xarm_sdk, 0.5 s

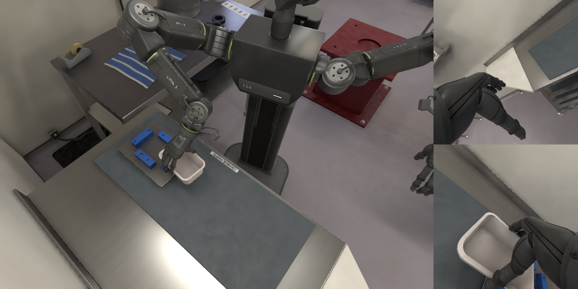R 479 -145 108, 1 -2 -100, 93 -37 1, 81, tips 12 -19 98, 18 88 105, 4 90 103, -10 87 102, -23 85 87. L 325 466 273, 0 0 -100, -100 0 0, 81, tips 13 10 103, 18 -89 104, 3 -90 105, -11 -90 102, -24 -88 86. Base. Camera 825 150 844, -52 -25 -82, -43 90 0
right.set_servo_cartesian([479.1, -145.0, 108.2, 179.3, 0.6, 68.1])
right.set_gripper_position(850)
right.move_thumb(11.7, -18.8, 98.1)
right.move_index(17.9, 88.1, 104.6)
right.move_middle(3.5, 90.1, 103.3)
right.move_ring(-10.4, 86.6, 101.7)
right.move_little(-23.1, 85.2, 87.1)
left.set_servo_cartesian([324.6, 466.0, 273.4, 179.9, -0.2, -90.0])
left.set_gripper_position(850)
left.move_thumb(12.6, 10.4, 103.3)
left.move_index(17.7, -89.1, 104.2)
left.move_middle(3.3, -89.6, 105.2)
left.move_ring(-10.6, -90.1, 102.1)
left.move_little(-23.7, -87.9, 85.7)
base.move(0.0, 0.0, 0.0)

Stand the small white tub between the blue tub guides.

right.set_servo_cartesian([440.0, -278.8, 100.7, 179.3, 1.6, 73.2])
right.set_gripper_position(836)
right.move_thumb(12.7, -10.9, 101.1)
right.move_index(17.0, 78.6, 107.3)
right.move_middle(3.5, 90.4, 104.0)
right.move_ring(-10.4, 86.4, 101.8)
right.move_little(-23.1, 85.0, 87.2)
left.set_servo_cartesian([324.1, 464.9, 273.9, 180.0, 0.0, -89.9])
